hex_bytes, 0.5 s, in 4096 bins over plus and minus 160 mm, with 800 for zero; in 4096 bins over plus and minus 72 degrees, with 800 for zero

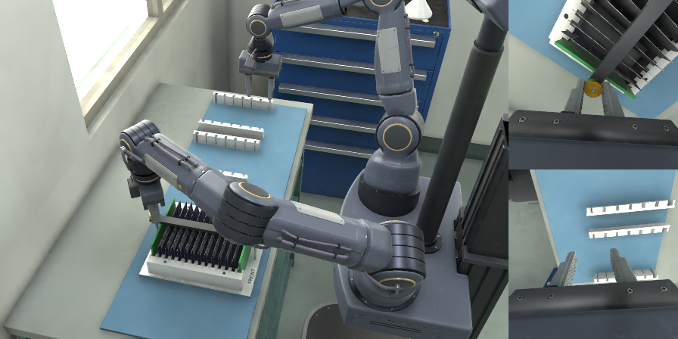R 20 878 1262, 0 100 0, -97 0 23, 50. L -231 933 852, 0 100 1, 31 1 -95, 25. Base. Camera 1058, 0 68 73, 100 0 0

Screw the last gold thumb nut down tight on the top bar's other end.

8008008008008008008C0801805803800803C00A1D800800800
